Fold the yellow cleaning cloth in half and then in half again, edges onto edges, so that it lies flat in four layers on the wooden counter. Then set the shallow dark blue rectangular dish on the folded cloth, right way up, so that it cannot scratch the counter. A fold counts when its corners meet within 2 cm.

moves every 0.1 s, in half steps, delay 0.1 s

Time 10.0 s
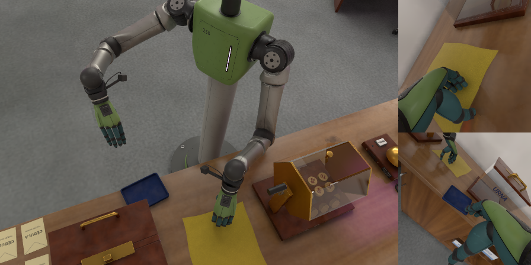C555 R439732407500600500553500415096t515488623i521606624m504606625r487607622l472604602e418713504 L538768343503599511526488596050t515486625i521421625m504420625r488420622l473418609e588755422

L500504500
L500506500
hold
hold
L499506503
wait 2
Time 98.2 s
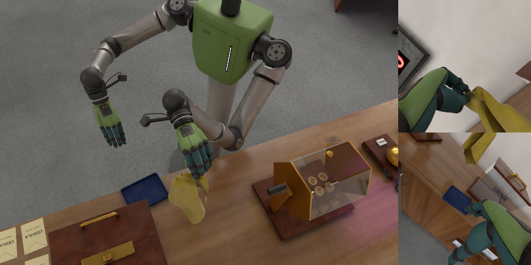C555 R439732407500600500553500415096t515488623i521606624m504606625r487607622l472604602e418713504 L510678341533572439490567574000t516456622i522445627m504448625r487453621l473451610e548723396

L455442515511538473500e510430450
L457448519509540470500e517428450
L461458521508540468500e527430454
L466468520506542465500e537428454
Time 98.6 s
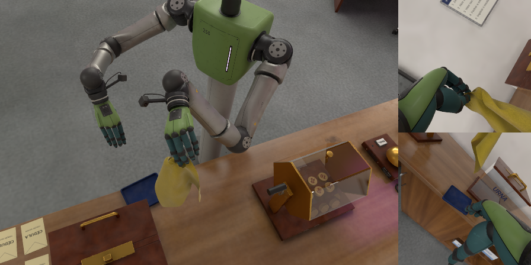C555 R439732407500600500553500415096t515488623i521606624m504606625r487607622l472604602e418713504 L500666345530569435527560576000t515456622i522445627m504448625r487453621l473451610e551707386

L472480519504542462500e546430457
L479492516501540458500e557432460
L489504512497538456500e571430463
L502518506495536456500e586430467
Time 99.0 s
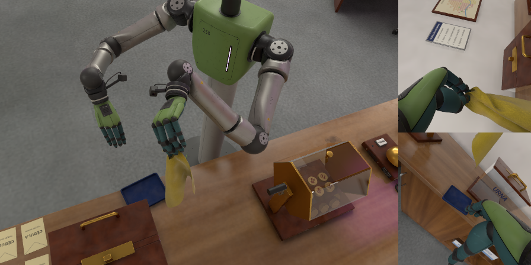C555 R439732407500600500553500415096t515488623i521606624m504606625r487607622l472604602e418713504 L495664349531559425565545562000t515456622i522445627m504448625r487453621l473451610e564692377

L519532500494530458500e595436473
L532540493492522462500e593444482
L539542491492516467500e584454490
L541540490495510474500e573464498
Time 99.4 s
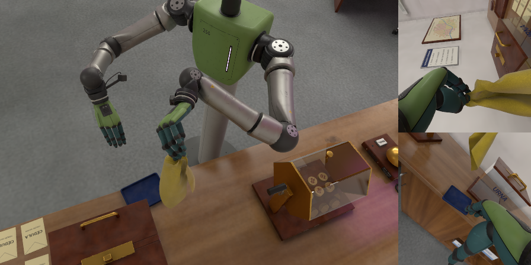C555 R439732407500600500553500415096t515488623i521606624m504606625r487607622l472604602e418713504 L501671348532544416585525546000t515456622i522445627m504448625r487453621l473451610e583679373

L544538490494504480500e563470501
L541532492495502484500e552476502
L536528493496500486500e543482503
L530520495498500489500e531488503
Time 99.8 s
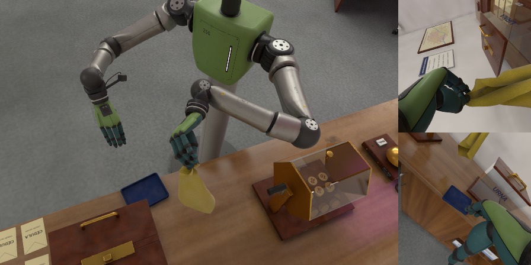C555 R439732407500600500552500415096t515488623i521606624m504606625r487607622l472604602e418713504 L510678346536536414589516544000t515456622i522445627m504448625r487453621l473451610e595674373

L519514497498500494500e521492503
L509508499
hold
L500500500502500499500
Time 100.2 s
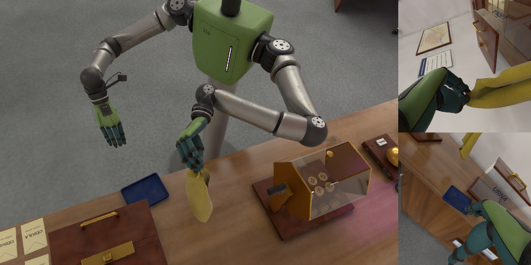C555 R439732407500600500552500415096t515488623i521606624m504606625r487607622l472604602e418713504 L513680345537534414589514544000t515456622i522445627m504448625r487453621l473451610e598673374

hold
L500498500
hold
hold
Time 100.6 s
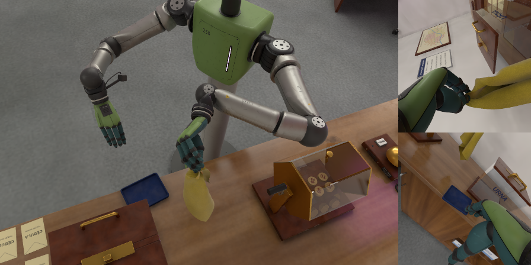C555 R439732407500600500552500415096t515488623i521606624m504606625r487607622l472604602e418713504 L513680345537534414589513544000t515456622i522445627m504448625r487453621l473451610e598673374

hold
hold
hold
hold
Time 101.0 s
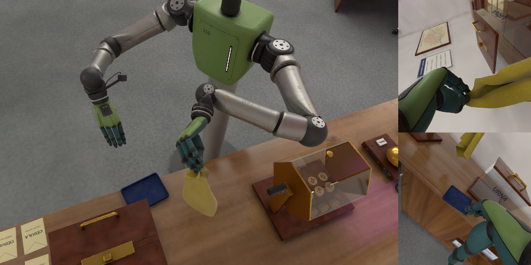C555 R439732407500600500553500415096t515488623i521606624m504606625r487607622l472604602e418713504 L513680345537534414589513544000t515456622i522445627m504448625r487453621l473451610e598673374

hold
hold
hold
hold
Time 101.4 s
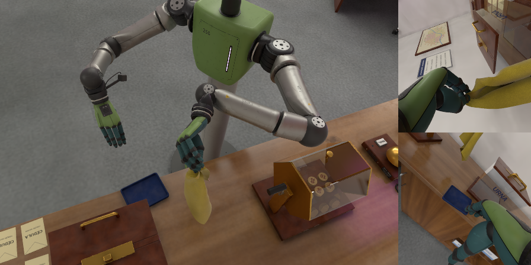C555 R439732407500600500553500415096t515488623i521606624m504606625r487607622l472604602e418713504 L513680345537534414589513544000t515456622i522445627m504448625r487453621l473451610e598673374

hold
hold
hold
hold
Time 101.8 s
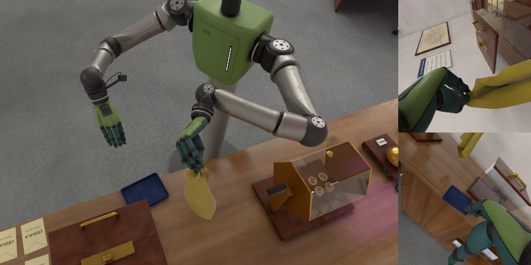C555 R439732407500600500553500415096t515488623i521606624m504606625r487607622l472604602e418713504 L513680345537534414589513544000t515456622i522445627m504448625r487453621l473451610e598673374

hold
hold
hold
hold
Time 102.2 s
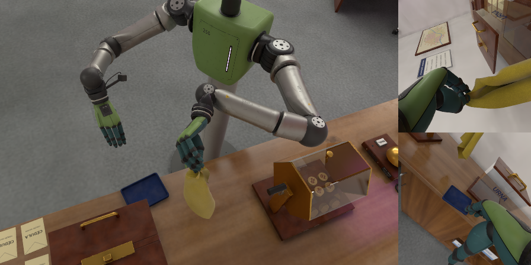C555 R439732407500600500553500415096t515488623i521606624m504606625r487607622l472604602e418713504 L513680345537534414589513544000t515456622i522445627m504448625r487453621l473451610e598673374

hold
hold
hold
hold
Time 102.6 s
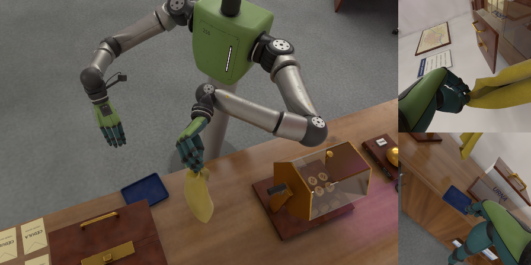C555 R439732407500600500553500415096t515488623i521606624m504606625r487607622l472604602e418713504 L513680345537534414589513544000t515456622i522445627m504448625r487453621l473451610e598673374

hold
hold
hold
hold
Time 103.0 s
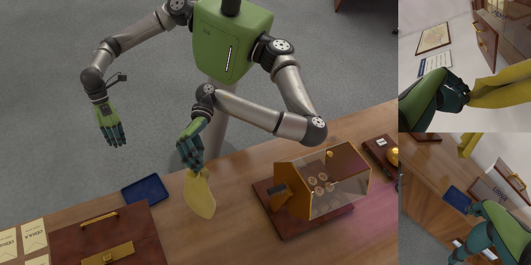C555 R439732407500600500553500415096t515488623i521606624m504606625r487607622l472604602e418713504 L513680345537534414589513544000t515456622i522445627m504448625r487453621l473451610e598673374

hold
hold
hold
hold
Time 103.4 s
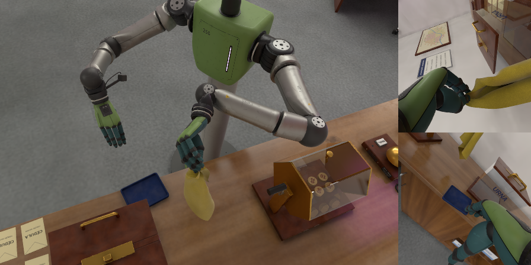C555 R439732407500600500553500415096t515488623i521606624m504606625r487607622l472604602e418713504 L513680345537534414589513544000t515456622i522445627m504448625r487453621l473451610e598673374

hold
hold
hold
hold
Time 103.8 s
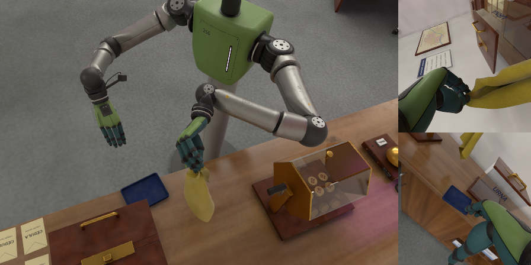C555 R439732407500600500553500415096t515488623i521606624m504606625r487607622l472604602e418713504 L513680345537534414589513544000t515456622i522445627m504448625r487453621l473451610e598673374

hold
hold
hold
hold
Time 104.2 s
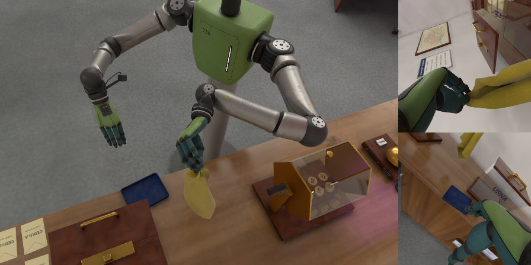C555 R439732407500600500553500415096t515488623i521606624m504606625r487607622l472604602e418713504 L513680345537534414589513544000t515456622i522445627m504448625r487453621l473451610e598673374

hold
hold
hold
hold
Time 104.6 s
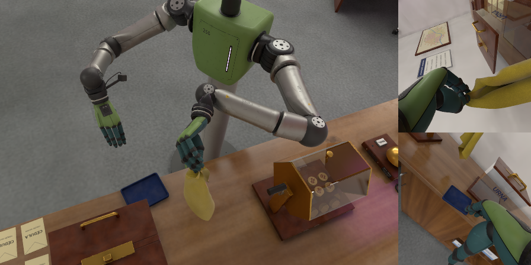C555 R439732407500600500553500415096t515488623i521606624m504606625r487607622l472604602e418713504 L513680345537534414589513544000t515456622i522445627m504448625r487453621l473451610e598673374

hold
hold
hold
hold
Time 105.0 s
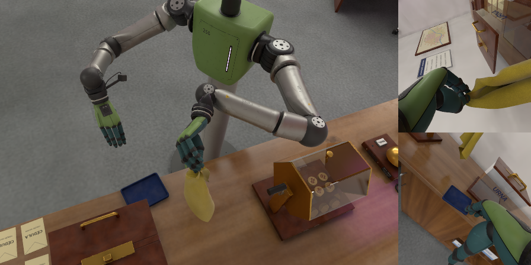C555 R439732407500600500553500415096t515488623i521606624m504606625r487607622l472604602e418713504 L513680345537534414589513544000t515456622i522445627m504448625r487453621l473451610e598673374

hold
hold
hold
hold
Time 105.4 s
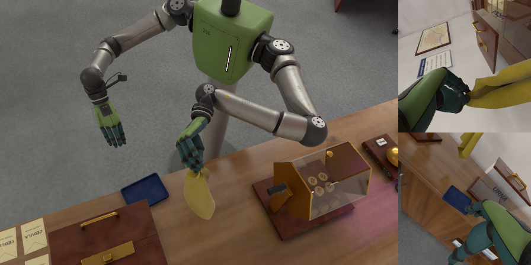C555 R439732407500600500553500415096t515488623i521606624m504606625r487607622l472604602e418713504 L513680345537534414589513544000t515456622i522445627m504448625r487453621l473451610e598673374

hold
hold
hold
R505500497499500498500
R515498490496500498500e499498496
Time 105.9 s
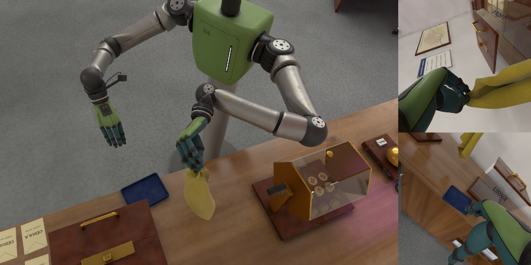C555 R439732406500600500552500415096t515488623i521606624m504606625r487607622l472604602e418714503 L513680345537534414589513544000t515456622i522445627m504448625r487453621l473451610e598673374

R527496480493498493500e500496493
R539492472491498489500e501496487
R552490466488498486500e502494484
R566486459486496483500e502492482
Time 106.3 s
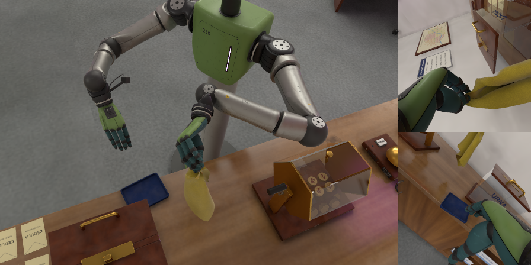C555 R448730400508599493553490416096t515488623i521606624m504606625r487607622l472604602e418712501 L513680345537534414589513544000t515456622i522445627m504448625r487453621l473451610e598673374

R577484457484496479500e503492479
R587480454482498473500e503490476
R595478454483498471500e505490475
R602474454482500466500e506488470
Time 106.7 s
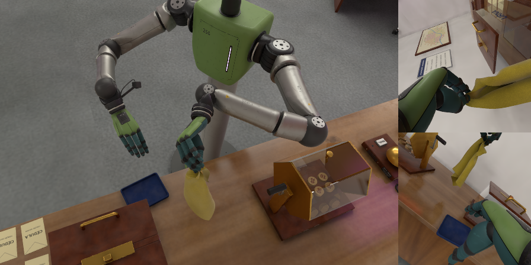C555 R468726390527595482551470419096t515488623i521606624m504606625r487607622l472604602e419710495 L513680345537534414589513544000t515456622i522445627m504448625r487453621l473451610e598673374

R604470458483502463500e506486470
R603468461486502461500e508482468
R604468465489504457500e508480466
R594470469490506456500e510480467
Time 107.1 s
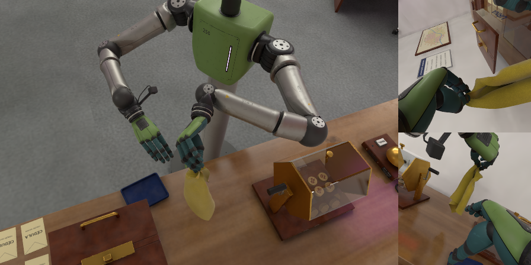C555 R492719381552581472537449422096t515488623i521606624m504606625r487607622l472604602e421706488 L513680345537534414589513544000t515456622i522445627m504448625r487453621l473451610e598673374

R588472473492508455500e511480466
R579476474496512454500e513476465
R566482476499516455500e513474465
R552486477500518457500
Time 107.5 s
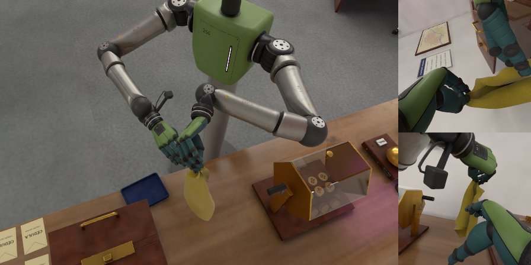C555 R510713375573558464511439422096t515488623i521606624m504606625r487607622l472604602e423701480 L513680345537534414589513544000t515456622i522445627m504448625r487453621l473451610e598673374

R538494477502520460500
R522502478505522463500
R508510480504526466500e515470471
R498516482503528469500e515466471
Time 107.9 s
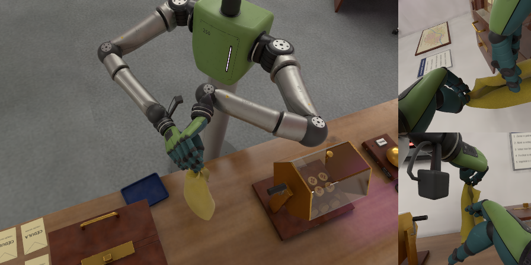C555 R516712370580537453480442421096t515488623i521606624m504606625r487607622l472604602e426695473 L513680345537534414589513544000t515456622i522445627m504448625r487453621l473451610e598673374

R487518484504528473500e514468474
R477520487503528479500e513472477
R470522491501528483500e515472478
R465522494500528486500e513474480
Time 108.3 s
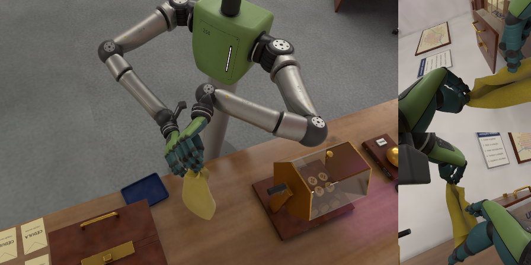C555 R511716366573525437454450427096t515488623i521606624m504606625r487607622l472604602e429688468 L513680345537534414589513544000t515456622i522445627m504448625r487453621l473451610e598673374

R462520496499526488500e512476482
R461518499499524491500e512478485
R464514500498522494500e510482486
R468510502497520495500e508486490
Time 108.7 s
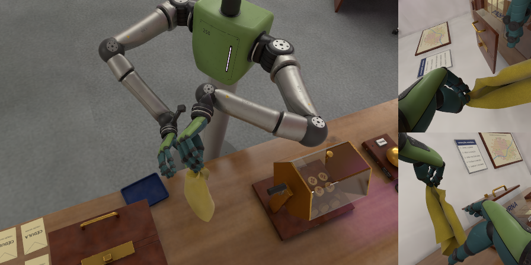C555 R502720366562520424437453438096t515488623i521606624m504606625r487607622l472604602e432684464 L513680345537534414589513544000t515456622i522445627m504448625r487453621l473451610e598673374

R473510503498516497500e506488491
R479508502499510498500e506490494
R486504500499506498500e502492496
R491502501
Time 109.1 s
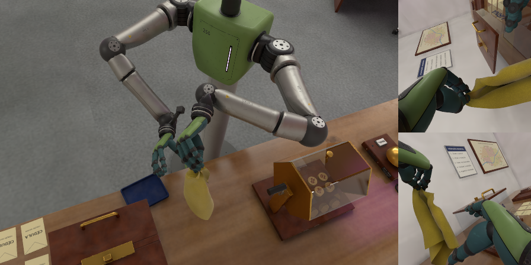C555 R496722366555517418431454444096t515488623i521606624m504606625r487607622l472604602e433682463 L513680345537534414589513544000t515456622i522445627m504448625r487453621l473451610e598673374

R498500501500502500500
hold
hold
hold
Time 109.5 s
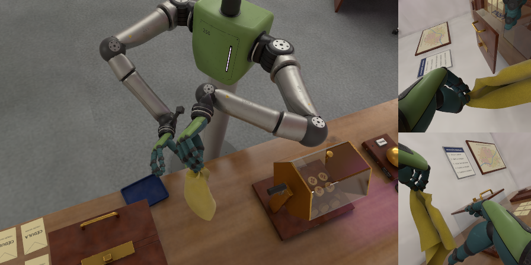C555 R496722366554517418431454445096t515488623i521606624m504606625r487607622l472604602e433682463 L513680345537534414589513544000t515456622i522445627m504448625r487453621l473451610e598673374

hold
hold
hold
hold
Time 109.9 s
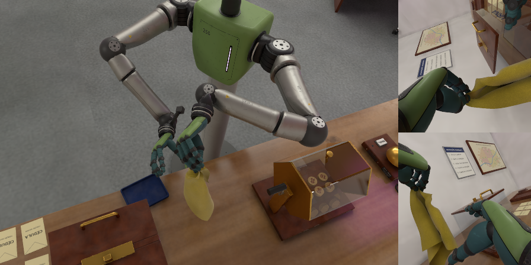C555 R496722366554517418431454445096t515488623i521606624m504606625r487607622l472604602e433682463 L513680345537534414589513544000t515456622i522445627m504448625r487453621l473451610e598673374

hold
hold
hold
hold
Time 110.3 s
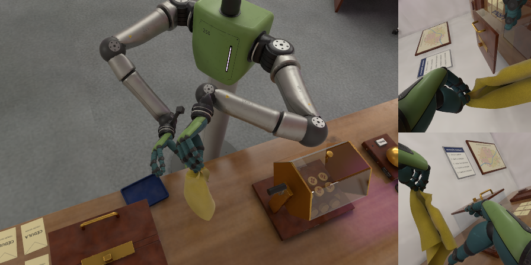C555 R496722366554517418431454445096t515488623i521606624m504606625r487607622l472604602e433682463 L513680345537534414589513544000t515456622i522445627m504448625r487453621l473451610e598673374

hold
hold
hold
hold
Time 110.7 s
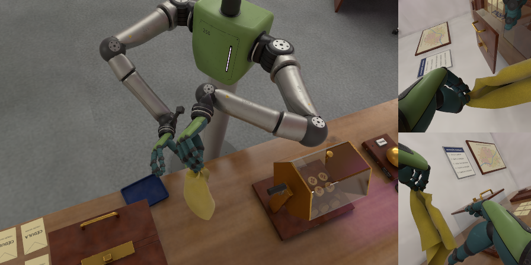C555 R496722366554517418431454445096t515488623i521606624m504606625r487607622l472604602e433682463 L513680345537534414589513544000t515456622i522445627m504448625r487453621l473451610e598673374

hold
hold
hold
hold
hold
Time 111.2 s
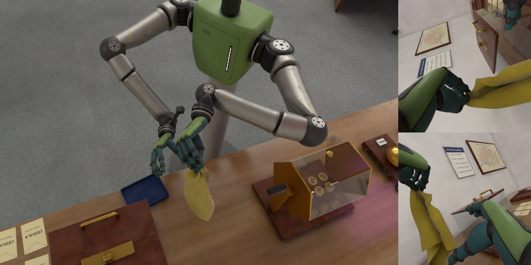C555 R496722366554517418431454445096t515488623i521606624m504606625r487607622l472604602e433682463 L513680345537534414589513544000t515456622i522445627m504448625r487453621l473451610e598673374

hold
hold
hold
R501498509500508500500t500503501i500497501m500497500r500497500l500498501e496518505 L493500497500492500500
R504496517500518500500t500508501i500492501m500491500r500491500l500494503e495536511 L484500494500486500500
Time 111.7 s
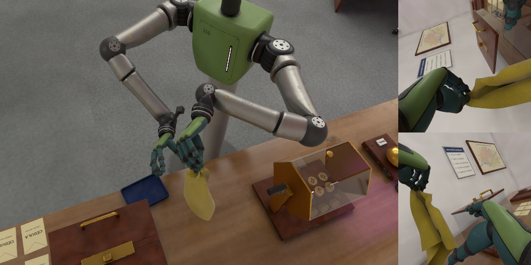C555 R496721367552517416429454446096t515488623i521605624m504606625r487606622l472604603e433683464 L512680345539535415588513546000t515456622i522445627m504448625r487453621l473451610e596673373

R504496521500522500500t500512501i500489501m500488500r500488500l500492504e498546508 L480500494500484500500
R504496521500522500500t500512500i500488500m500488500r500488500e501550509 L482500495500484500500
R505496518497522499500t500511500i500489500m500488500r500488500l500495502e506552508 L484500494497484499500
R507496517497520499500t500512500i500489500m500488500r500488500l501493503e511554505 L483500492497484499500
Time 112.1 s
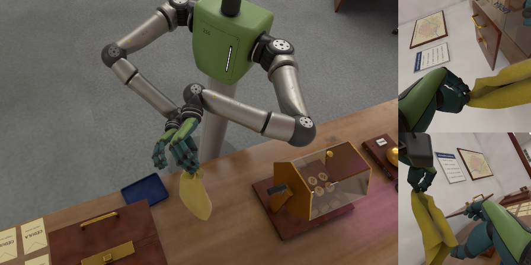C555 R497720371537517409422453459072t515503624i521589626m504590625r488590622l472595607e433694466 L509680344549534420582513556000t515456622i522445627m504448625r487453621l473451610e586672373

R509496513499520498500t500513500i500489500m500488500r500488500l501488503e517554503 L481500493500484500500
R508496509499522498500t500506500i500499500m500499500r500495500e522554500 L482500495500484500500
R509498506497522499500t501519497i500492499m500496499r500496500l500491500e528556498 L482500495500484500500
R508498502498522501500t500501500i500496500m500496500l500499499e532554498 L483500492500484500500
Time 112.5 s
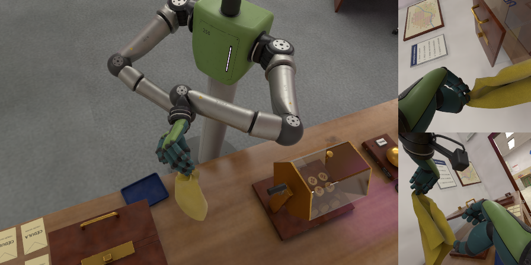C555 R498719373522516404416453473049t515517624i521581625m504582625r488580622l473582610e437706466 L505680343559534427574513566000t515455622i522445627m504447625r487453621l473451610e577672373

R509498499500520500500t500508499i500493499r500498500l500498500e536552496 L483500492500484500500
R509498496499520498500t499494501i500500501e540550495 L482500495500484500500
R511496495497522499500i500501500e546548494 L482500495500484500500e461478509
R512498492498522501500e551548493 L481500493500484500500e463458513
